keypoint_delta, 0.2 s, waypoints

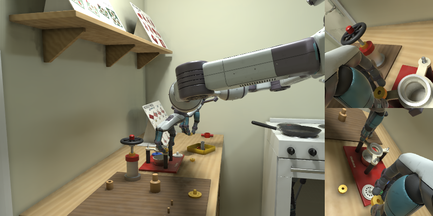R 157 312 1486, 0 100 0, -86 0 -51, 17, tips 21 39 153, 33 77 154, 9 76 154. L 15 342 1250, 0 100 0, 79 0 61, 25, tips 21 -35 153, 34 -80 155, 9 -81 154. Base. Camera 457, 0 12 99, 100 1 0

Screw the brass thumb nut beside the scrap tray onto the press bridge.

R500500500487500493513500508t501513497i499492497m500494498 L500500500496500498504500503t500501500i500505500m500504501 B500500500
